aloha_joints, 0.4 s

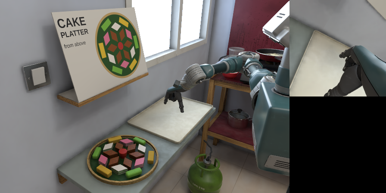R joints 115 83 -115 134 -126 82 -96, 439 -312 155, 1 0 -100, 86 -50 1, 71, tips 15 -12 123, 15 104 124, 6 44 74, -10 40 66, -21 39 60. Torso joints 627. Base. Camera 238 673 666, 31 -85 -42, -94 -34 1
[2.003, 1.446, -2.013, 2.333, -2.193, 1.432, -1.679, 0.74, 0.015, -0.012, 0.123, 0.015, 0.104, 0.124, 0.006, 0.044, 0.074, -0.010, 0.040, 0.066, -0.021, 0.039, 0.060, 0.627, 0.000, 0.000, 0.000]

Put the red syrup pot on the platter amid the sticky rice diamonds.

done
